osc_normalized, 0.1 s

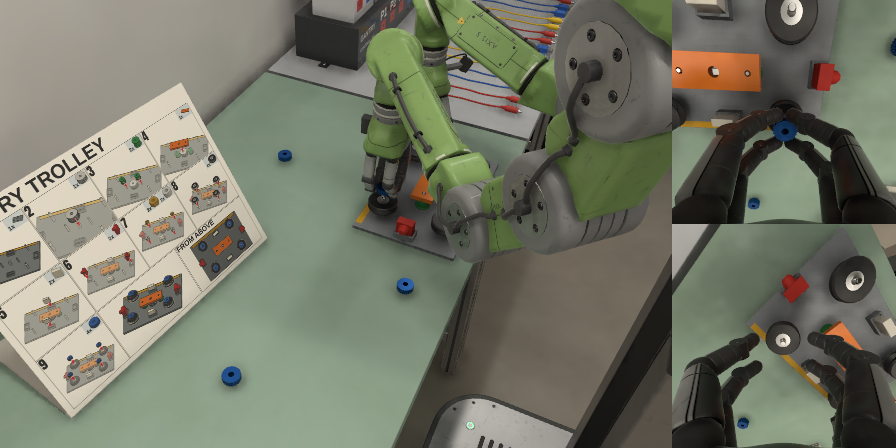R 400 -289 82, 0 0 -100, -76 65 0, 53, tips 19 -34 146, 18 34 146, -18 34 147, -18 -35 147. L 401 -116 68, 0 0 -100, -2 100 0, 2, tips 19 9 146, 18 -9 147, -18 -9 146, -18 8 146. Base. Camera 117 682 785, 31 -65 -69, -90 -43 0

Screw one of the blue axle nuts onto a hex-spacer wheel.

[0.000, 0.000, 0.000, 0.000, 0.000, 0.000, 0.16, 0.000, 0.000, 0.000, 0.000, 0.000, 0.000, 0.000, 0.000, 0.000, 0.000, 0.000, 0.000, 0.003, 0.003, -0.009, 0.000, 0.000, 0.000, 0.98, 0.000, 0.000, 0.000, 0.000, 0.000, 0.000, 0.000, 0.010, 0.000, 0.000, 0.000, 0.000, 0.000, 0.000, 0.000]
